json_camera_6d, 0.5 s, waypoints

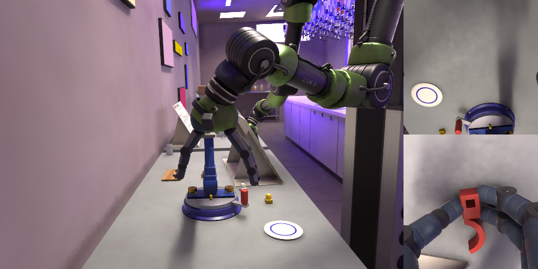R 272 87 1673, 4 98 18, 92 -11 38, 12, tips 0 -15 144, 12 14 147, -12 14 146. L 28 77 582, 4 98 18, -96 -1 27, 126, tips 0 75 145, 12 -74 147, -12 -74 147. Base. Camera 415, -4 -98 -18
{"right": {"position": [0.272, 0.087, 1.673], "rotation": [-0.392, -0.150, 0.908, 0.919, -0.108, 0.379], "gripper": 0.012, "thumb": [0.000, -0.015, 0.144], "index": [0.012, 0.014, 0.147], "middle": [-0.012, 0.014, 0.146]}, "left": {"position": [0.028, 0.077, 0.582], "rotation": [-0.269, 0.183, -0.945, -0.962, -0.008, 0.273], "gripper": 0.126, "thumb": [0.000, 0.075, 0.145], "index": [0.012, -0.074, 0.147], "middle": [-0.012, -0.074, 0.147]}, "base": [0.000, 0.000, 0.000]}

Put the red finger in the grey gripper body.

{"right": {"position": [0.243, 0.045, 1.673], "rotation": [-0.494, -0.120, 0.861, 0.869, -0.110, 0.483], "gripper": 0.000, "thumb": [0.000, 0.011, 0.130], "index": [0.012, -0.008, 0.136], "middle": [-0.012, -0.007, 0.136]}, "left": {"position": [0.028, 0.077, 0.582], "rotation": [-0.269, 0.184, -0.945, -0.962, -0.009, 0.273], "gripper": 0.126, "thumb": [0.000, 0.075, 0.145], "index": [0.012, -0.074, 0.147], "middle": [-0.012, -0.074, 0.147]}, "base": [0.000, 0.000, 0.000]}
